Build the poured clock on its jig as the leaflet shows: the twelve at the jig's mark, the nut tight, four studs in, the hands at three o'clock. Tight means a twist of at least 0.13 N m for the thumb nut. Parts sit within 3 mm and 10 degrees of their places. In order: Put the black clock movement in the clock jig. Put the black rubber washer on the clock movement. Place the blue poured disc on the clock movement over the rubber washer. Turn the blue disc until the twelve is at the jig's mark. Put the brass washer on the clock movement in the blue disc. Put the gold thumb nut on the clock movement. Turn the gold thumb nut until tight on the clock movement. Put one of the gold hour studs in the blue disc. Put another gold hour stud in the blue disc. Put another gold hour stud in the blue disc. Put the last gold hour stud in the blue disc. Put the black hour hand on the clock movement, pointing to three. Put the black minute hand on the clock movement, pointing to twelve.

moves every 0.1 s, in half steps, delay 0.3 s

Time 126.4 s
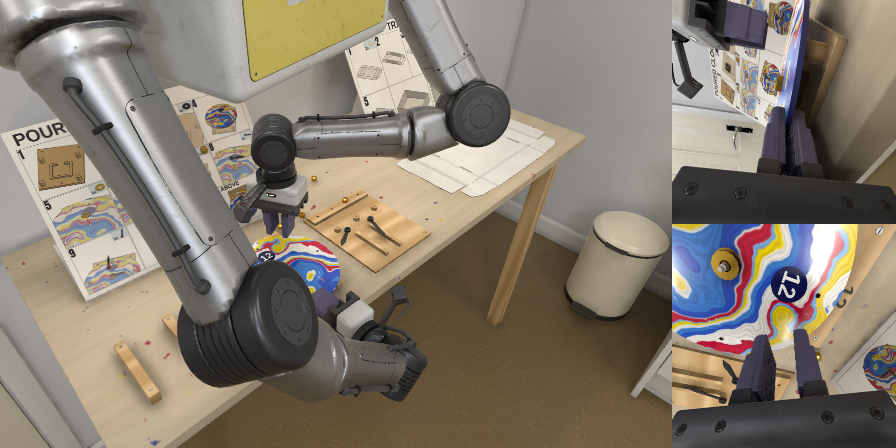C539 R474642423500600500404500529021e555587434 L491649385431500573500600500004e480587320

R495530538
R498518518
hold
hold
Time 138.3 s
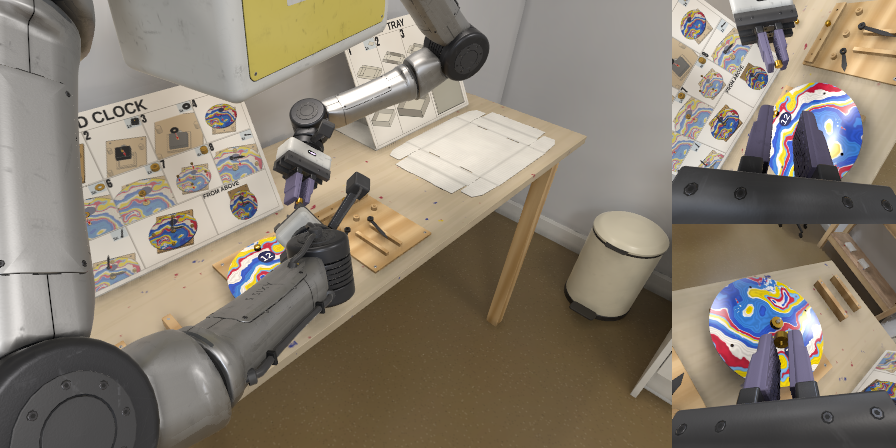C539 R483623416489530405420441491012e559578486 L488609390493544590574562475022e460561279

R504450447437500497500 L486456516490510474500e434534505
R505442438428498496500 L492468507491508480500e445528507
R508440440427498497500
R506448451435498498500
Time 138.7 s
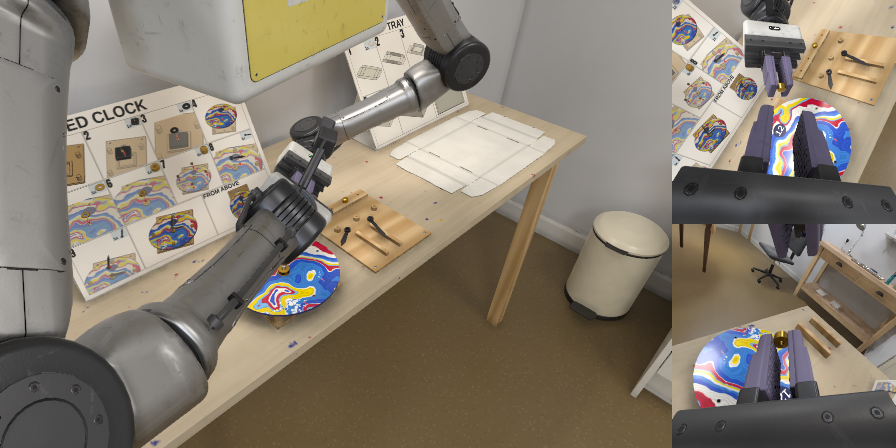C539 R483616409489499401419443510012e559582478 L486601393506548587582548468022e454562278

R505462466451498499500
R502476482470498498500 L501500502
R502490493487498498500
hold
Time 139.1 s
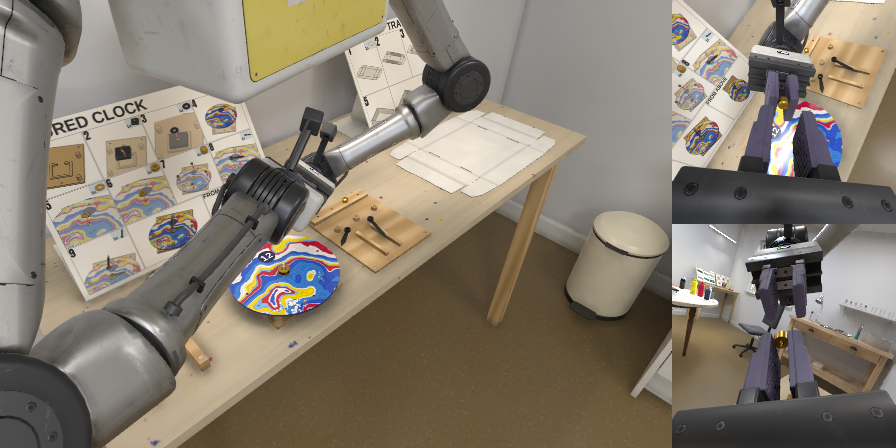C539 R485606399489455411417454533012e556587465 L486599393509550586583543466022e450563278

hold
hold
L499502503
R500500500 L498504507500502500500
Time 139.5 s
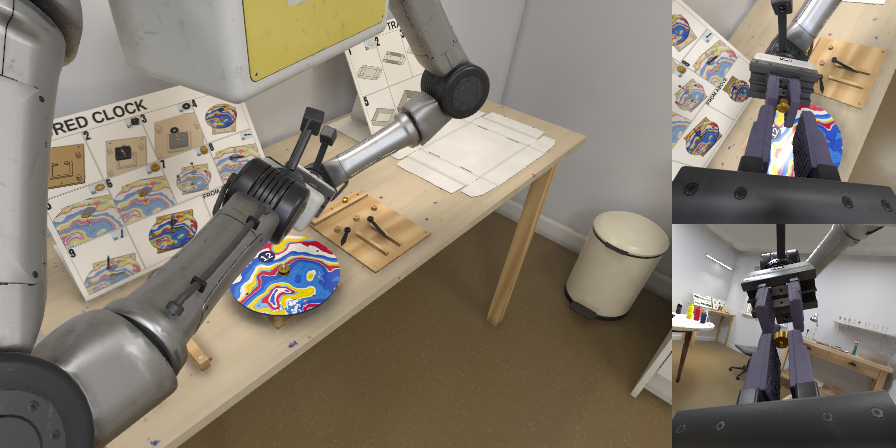C539 R485604398490450414417457535012e556588464 L486599393509550586583543466022e451563278

L500504511
L500506513
L502506510
L502506510
L502506510
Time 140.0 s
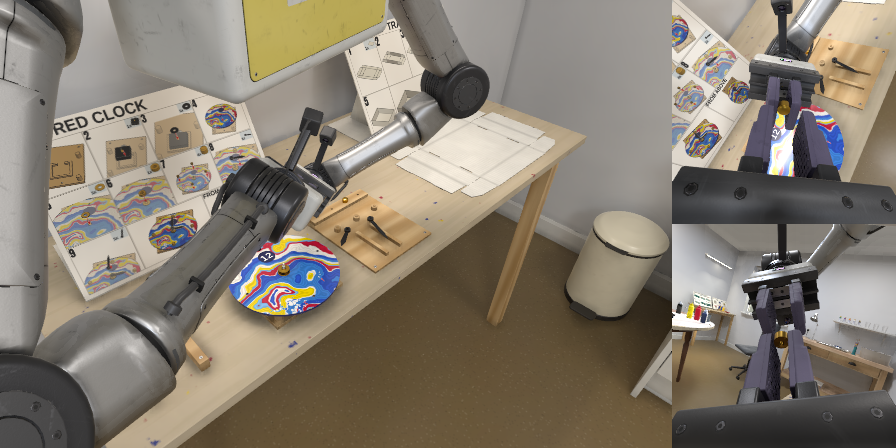C539 R485604398490450414417457535012e556588464 L486600395510550586583543465022e450566280

L502506510
L502504510
L502504510
L501506508
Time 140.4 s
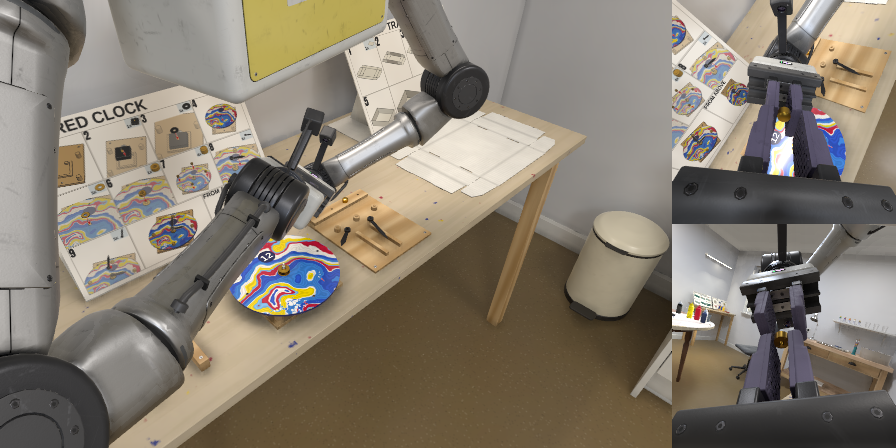C539 R485604398490450414417457535012e556588464 L486601397510550586583543465022e451568282

L502506506
L502504506
L502502506
L499502504
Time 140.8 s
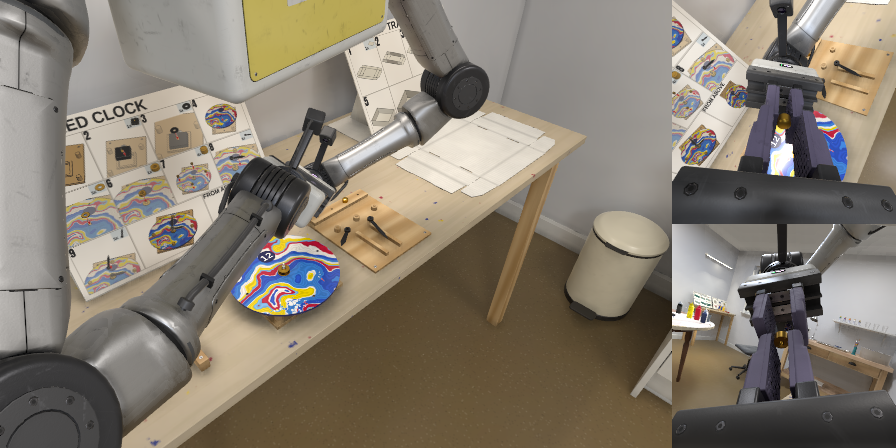C539 R485604398490450414417457535012e556588464 L486602398510550586583544465022e451570283

hold
L500500500
hold
hold
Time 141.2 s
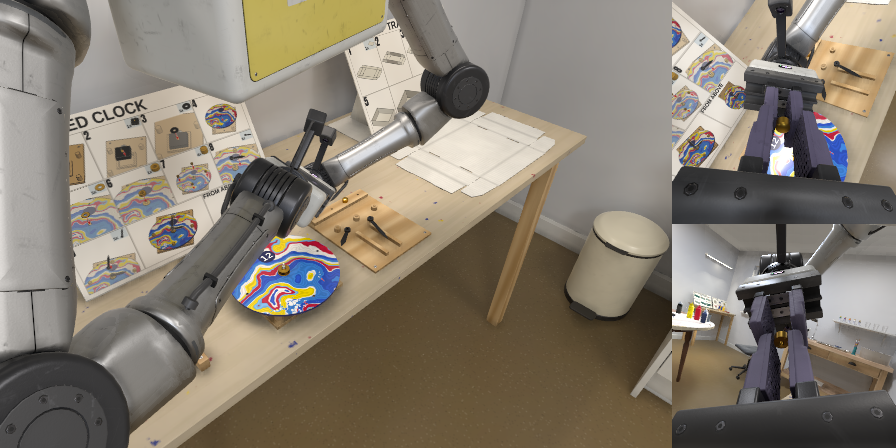C539 R485604398490450414417457535012e556588464 L486603399510550586583544465022e452571284

L500500500
hold
hold
L500500500500500500478
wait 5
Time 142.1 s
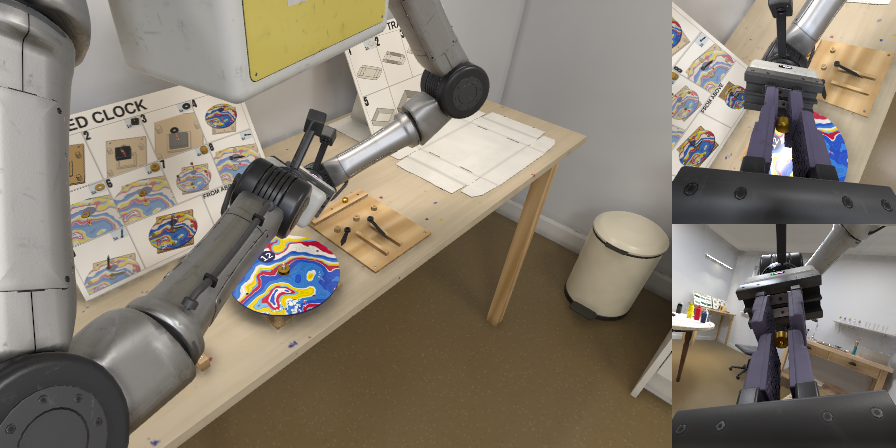C539 R485604398490450414417457535012e556588464 L486602399510550586583544465013e452570284

hold
hold
R500500500500500500515
R500500500500500500510
L500500500
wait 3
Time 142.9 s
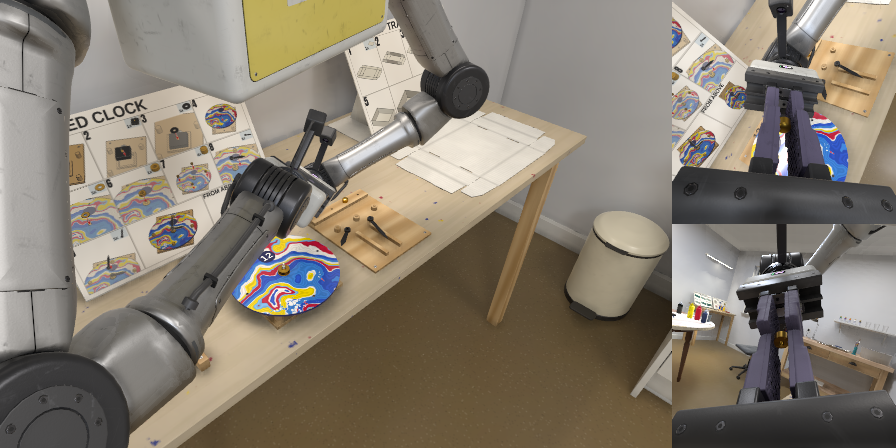C539 R485604398490450414417457534017e556588464 L486603399510550586583544465012e452570284

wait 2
R507508508514502503500 L500500483492500501500
R517516517531506508500 L500506466482500502500
R532524529549508512500 L507536459463500503500
R538530535559508517500 L514572463444498505500
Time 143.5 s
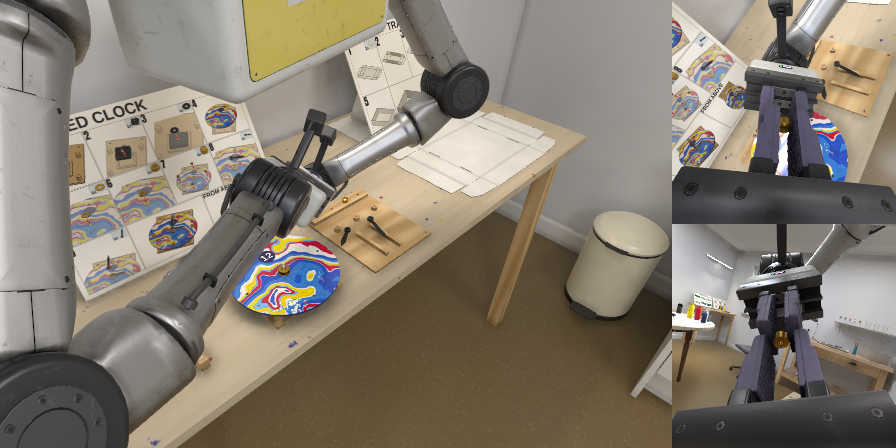C539 R485604398490451414417457534022e556587465 L486603399510550586583543465012e452570283

R541536543566504519500 L519594470432500507500
R542536544569502520500 L520600472429500509500
R542536544569500520500 L516598473429500509500
R542536544569496520500 L517596477429500509500
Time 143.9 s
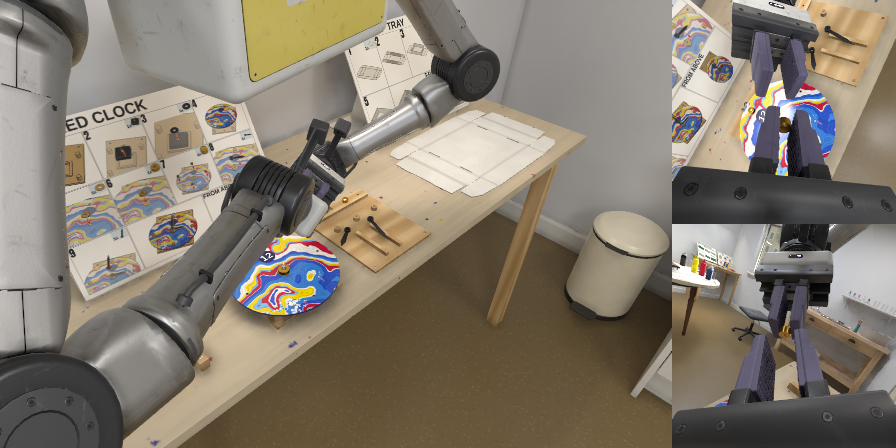C539 R492611405489489401424436516022e564578476 L488615390507577563582531452012e456571285

R542538544568492518500 L513590483431500508500
R542538546570490517500e530442530 L508580487437500508500
R543538548570486517500e531446514 L504562492459500504500
R544536550569484515500e530452502 L502546495481500500500
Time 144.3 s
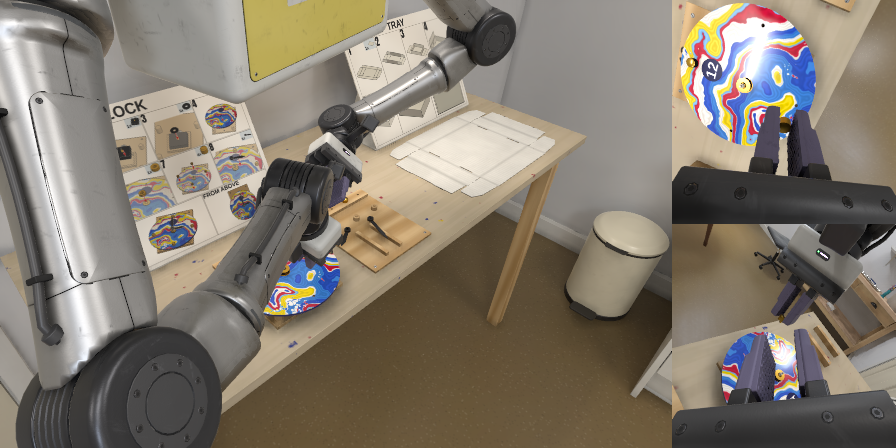C539 R501619414490535407434427480022e571565488 L492634385502598519580510441012e469579298

R542536553569480513500e531458491 L499526496
R541534555567480510500e531464480 L497512499
R544532556569478507500e521472488
R546532556570476505500e507484502
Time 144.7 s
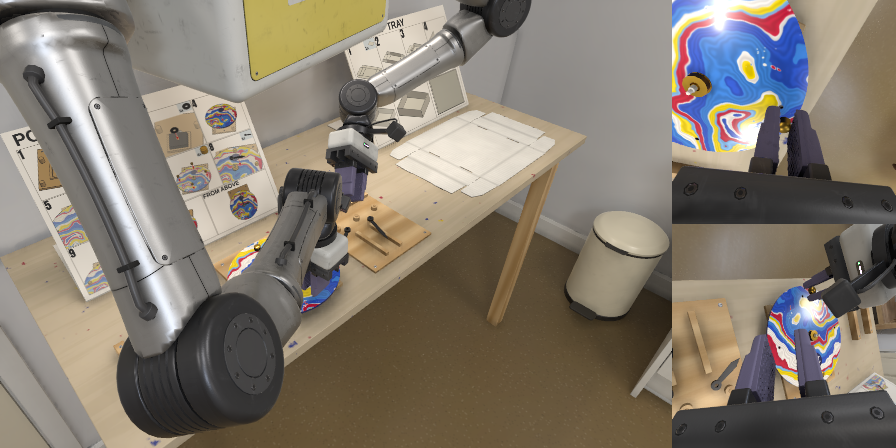C539 R510626424492574433447440440022e577555489 L492644384500600500580500440012e473583306

R543532555566474501500e496496512
R539530550561474499500e492506507
R532524542550480497500e496510495
R524514530537486497500e503506486
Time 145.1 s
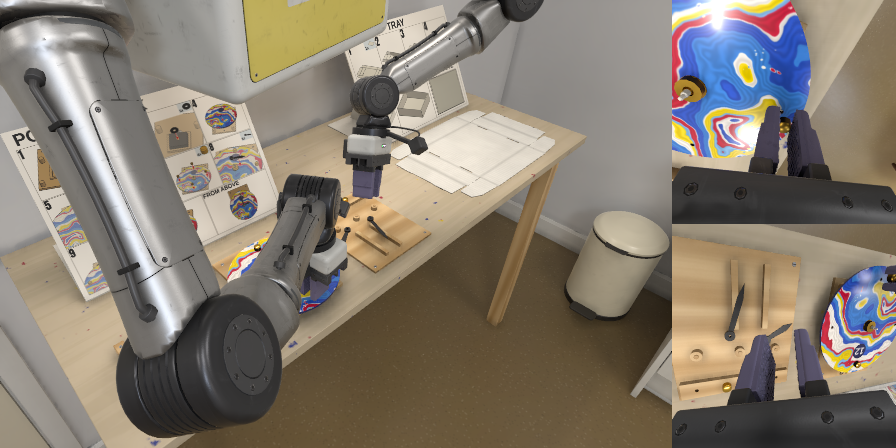C539 R518633436497596473461474412022e580551489 L492644384500600500580500440012e473583306

R514506514520492497500
R504502505
hold
hold
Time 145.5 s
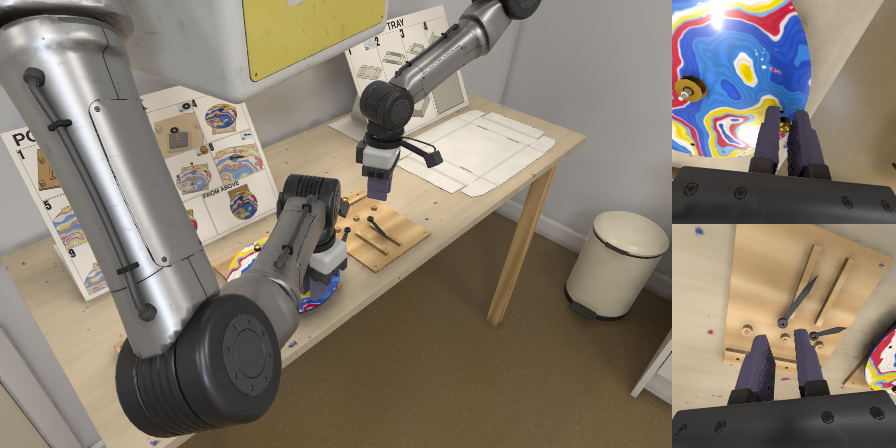C539 R523636442500600499471499404022e580552488 L492644384500600500580500440012e473583306

R502500499
L499504503
L498508505
L498510505
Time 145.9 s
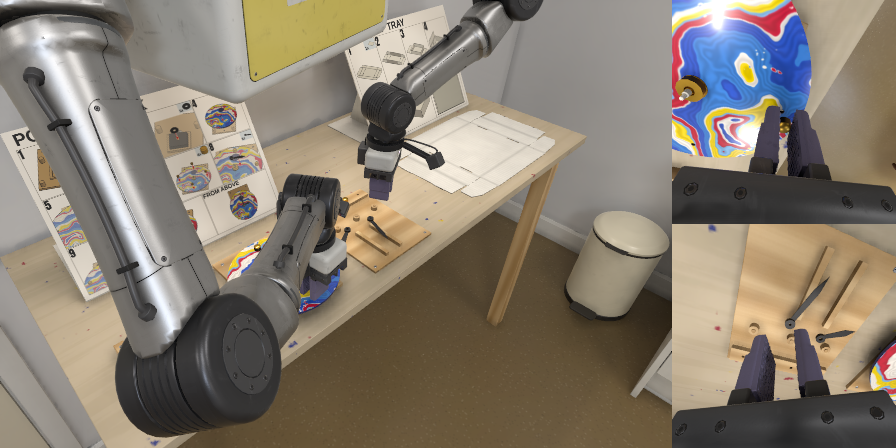C539 R523636442500600500471500404022e580552488 L492644384500600500580500440012e473583306

L499512503
L501512502
L501510502
L501508502
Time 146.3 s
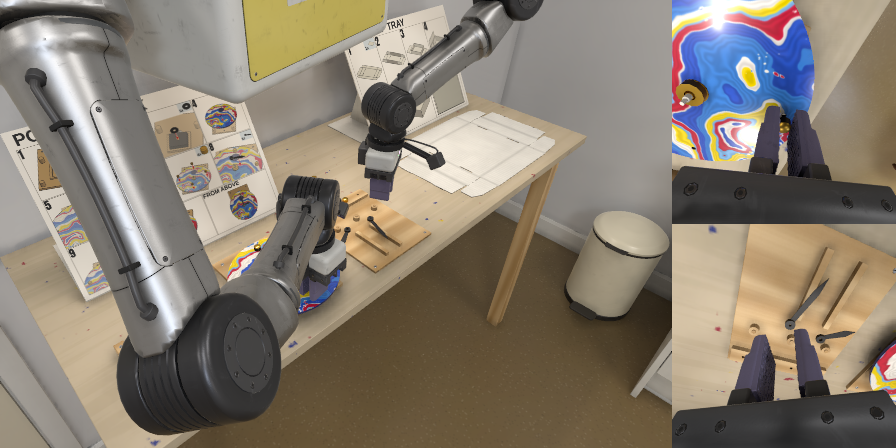C539 R524636442500600500471500404022e580552488 L492646385500600500580500440012e473584307

L498508501
L499508503
L500500500
hold
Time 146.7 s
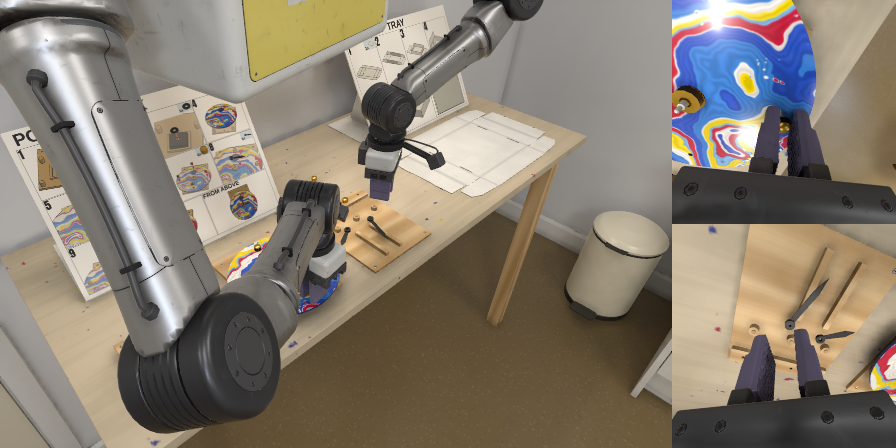C539 R524636442500600500471500404022e580552488 L492648385500600500580500440012e473584307

hold
hold
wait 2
L500500500500500500515
L500500500500500500508
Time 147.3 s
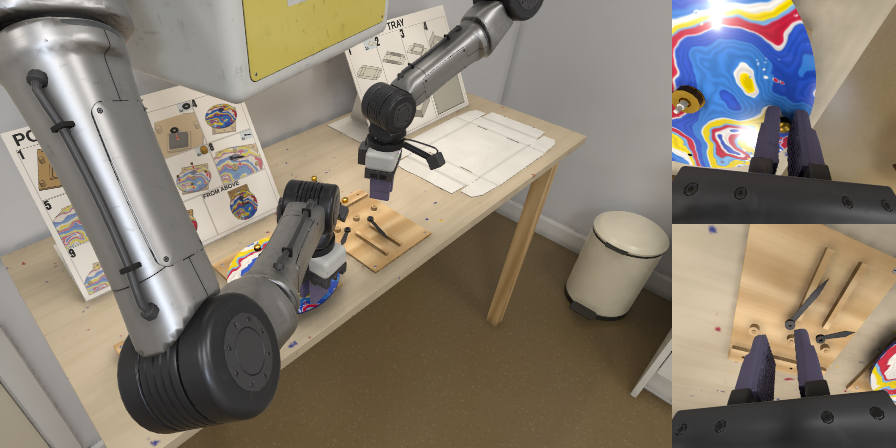C539 R524636442500600500471500404022e580552488 L492648385500600500580500440012e473584307

hold
hold
hold
hold
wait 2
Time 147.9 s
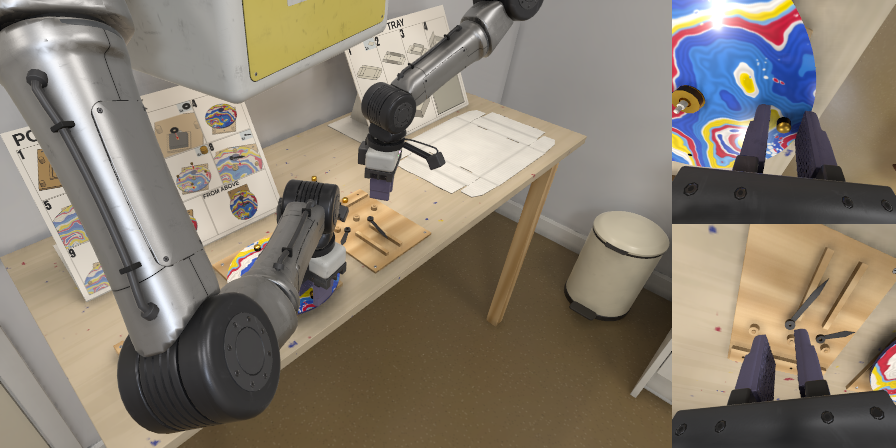C539 R524636442500600500471500404022e580552488 L492648385500600500580500440021e473584307

R486506514 L495480498
R470514528 L486462490500496500500
R452522543 L461460474500492500500
R441526553 L437470455499488503500
R437530555 L421480441499486503500
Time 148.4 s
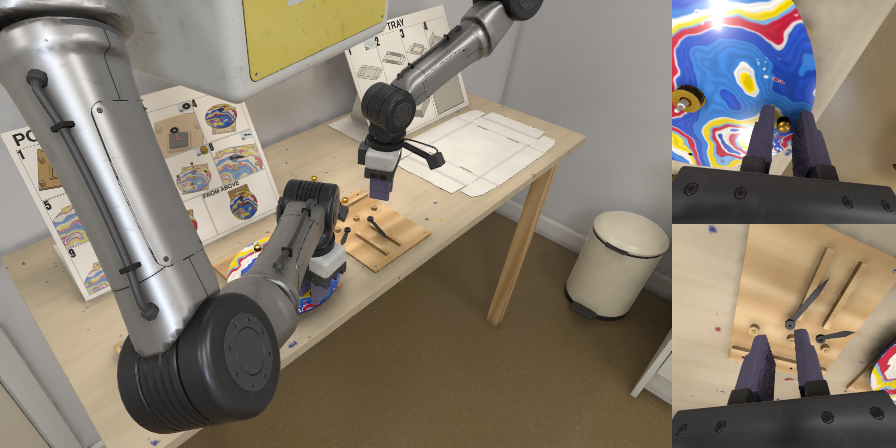C539 R522637444500600500471500404022e578553489 L491645385500600500580500441020e473583306

R441532553 L417486436500486500500
R460532536 L416492437500486500500
R476530521 L416494437500484500500
R492518507 L418496438500484500500
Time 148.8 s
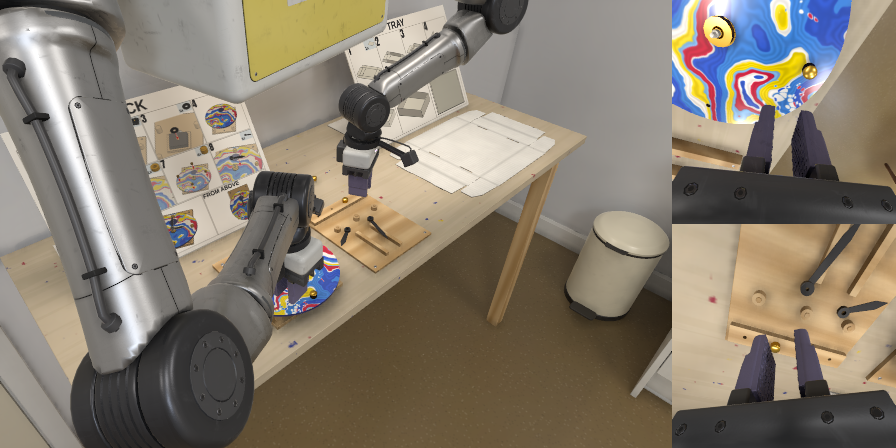C539 R509643456500600500471500404022e572561493 L476639374500600500586500449020e464578294

L420496437500486500500
R500500500 L418494438500486500500
L419492440498484501500
L421490439498484501500
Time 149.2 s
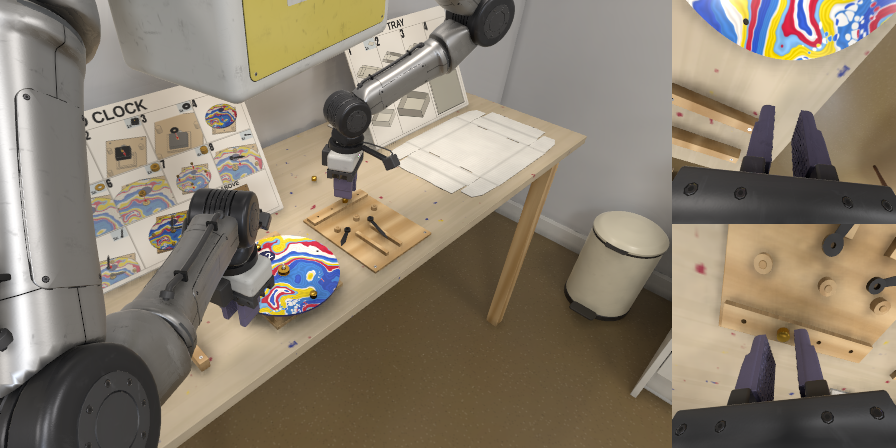C539 R506647458500600500471500404022e569563493 L459638361500600500591500458020e450570283

L425492444501486502500
L439494454500490500500
L456494467500494500500
L477496485500496500500
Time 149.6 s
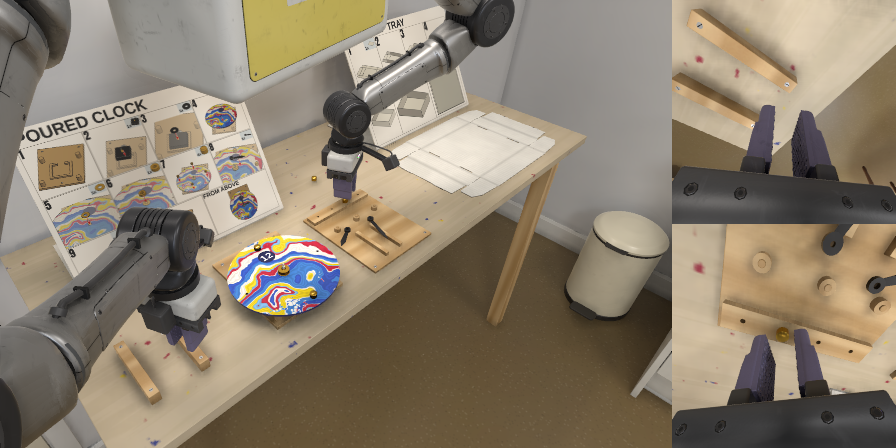C539 R506647459500600500471500404022e570563493 L445636350500600500594500467020e434558274

L494500494
hold
hold
R504508499
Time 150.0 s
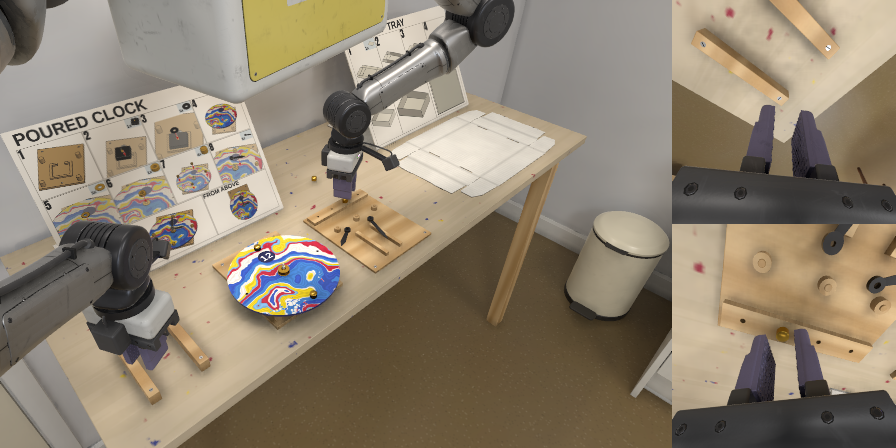C539 R506647458500600500471500404022e570563493 L437635345500600500596500471020e428553272

R506516500
R506518500
R502516499
R500514500
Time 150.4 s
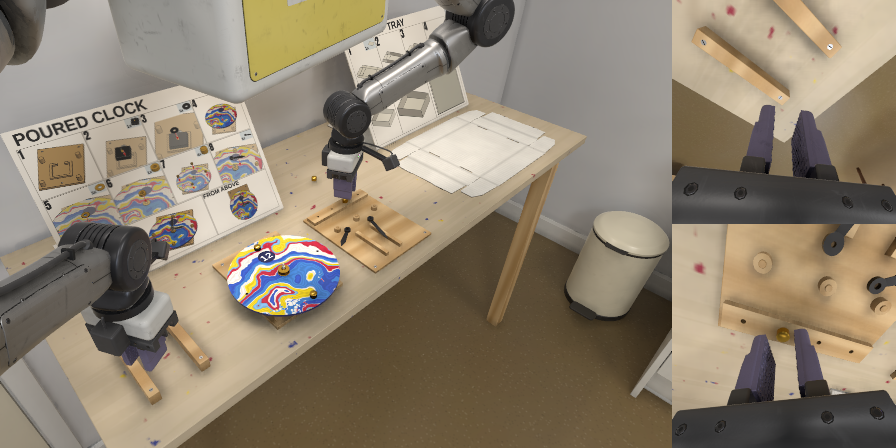C539 R506648458500600500471500404022e570564492 L437635344500600500596500471020e428553272

R500510500
hold
R500502500
R500500500500500500478
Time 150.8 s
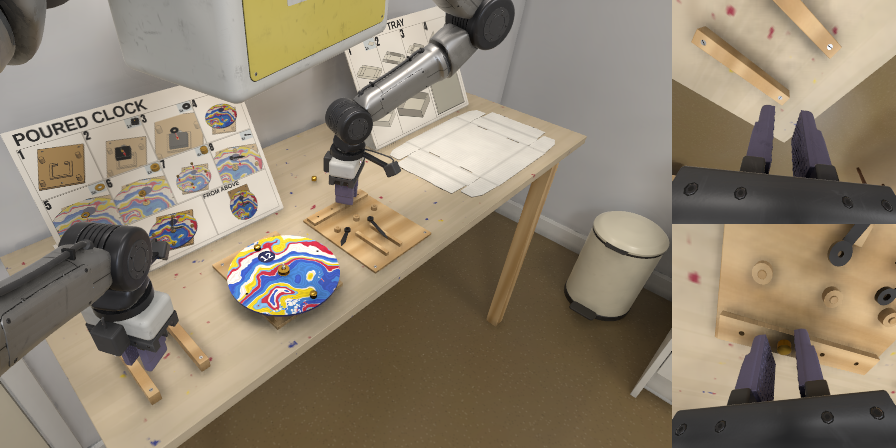C539 R507652458500600500471500404022e569565492 L437635344500600500596500471020e428553272

hold
hold
hold
hold
hold
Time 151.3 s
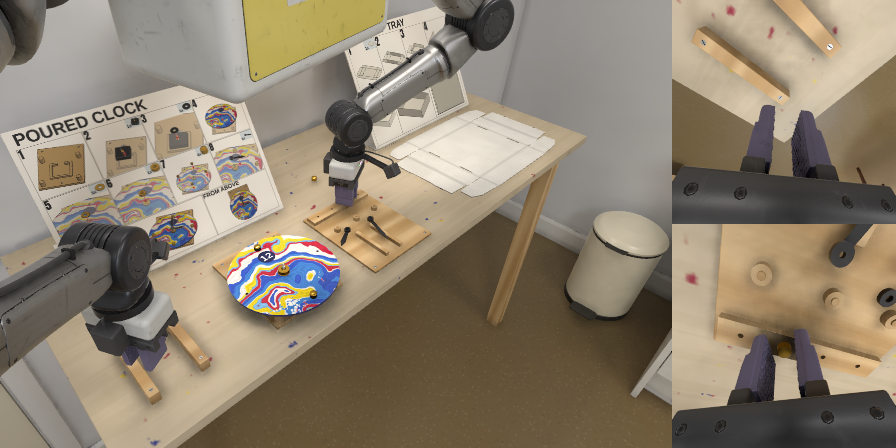C539 R507652458500600500471500404013e569565492 L437635344500600500596500471020e428553272

hold
hold
R497480491
R492460477
R484454444
